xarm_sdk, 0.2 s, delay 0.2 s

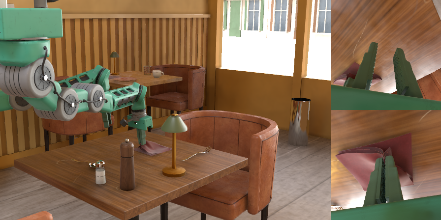R 659 -15 775, 12 0 -99, 0 100 0, 3. L 616 169 839, 16 0 -99, 83 54 13, 28. Base. Camera -609 -1350 1351, 71 67 -22, 69 -73 0
right.set_servo_cartesian([658.8, -15.2, 775.2, -179.8, 7.0, -180.0])
right.set_gripper_position(25)
left.set_servo_cartesian([615.9, 168.9, 838.6, 172.3, 4.9, 122.6])
left.set_gripper_position(232)
base.move(0.0, 0.0, 0.0)

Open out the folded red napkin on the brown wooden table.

right.set_servo_cartesian([663.9, -27.9, 787.8, -182.8, 8.2, -174.8])
right.set_gripper_position(0)
left.set_servo_cartesian([621.0, 147.3, 829.6, 173.7, 6.8, 137.6])
